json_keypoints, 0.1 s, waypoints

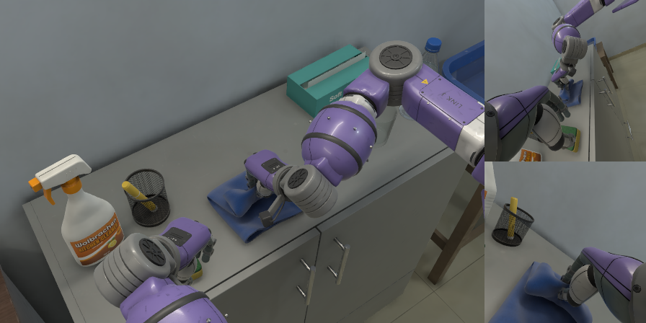R 512 -267 63, 18 -23 -95, 66 -69 30, 1, tips 14 33 124, 22 49 125, 3 50 127, -12 47 121. L 564 -15 160, 5 -8 -100, 21 98 -7, 31, tips 15 -24 124, 24 -70 125, 6 -70 125, -10 -40 66. Camera 392 351 889, 15 -63 -76, -98 -21 -2
{"right": {"points": [490.5, -238.6, 177.3, 505.5, -259.5, 59.6, 519.4, -274.0, 65.9], "thumb": [13.7, 33.1, 124.4], "index": [21.7, 48.6, 125.1], "middle": [3.2, 49.7, 127.2], "ring": [-12.2, 47.3, 121.4]}, "left": {"points": [558.6, -5.5, 279.7, 569.5, 10.0, 158.5, 558.8, -40.1, 162.0], "thumb": [14.9, -23.5, 124.2], "index": [23.7, -69.7, 125.1], "middle": [6.2, -70.1, 124.8], "ring": [-9.9, -40.3, 66.3]}}

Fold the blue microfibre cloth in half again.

{"right": {"points": [551.5, -283.4, 217.9, 562.5, -301.5, 99.3, 575.1, -316.2, 104.4], "thumb": [20.9, 75.2, 102.1], "index": [17.2, 23.1, 111.2], "middle": [5.6, 33.9, 117.9], "ring": [-12.2, 47.1, 121.3]}, "left": {"points": [558.2, -6.2, 279.2, 569.0, 9.7, 157.9, 558.2, -40.9, 161.4], "thumb": [14.9, -23.1, 124.5], "middle": [6.3, -70.9, 124.9], "ring": [-9.9, -40.3, 65.5]}}
